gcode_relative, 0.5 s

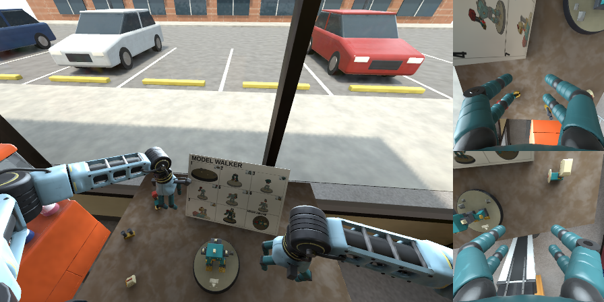R 296 -108 1057, 0 1 -100, -10 -99 -1, 69, tips 19 -43 131, 19 43 131, -19 43 131, -19 -43 131. L 464 300 999, 0 -1 -100, -99 -15 1, 49, tips 19 33 131, 19 -33 131, -19 -32 131, -19 33 131. Base. Head 11 42. Camera 136 16 1598, 73 14 -67, 19 -98 0

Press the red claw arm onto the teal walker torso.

T1 G91 G1 X11.4 Y-42.3 Z0.1 A0.0 B0.0 C0.0 S69.6
T2 G91 G1 X40.4 Y100.6 Z-41.5 A-0.2 B0.1 C18.3 S49.6
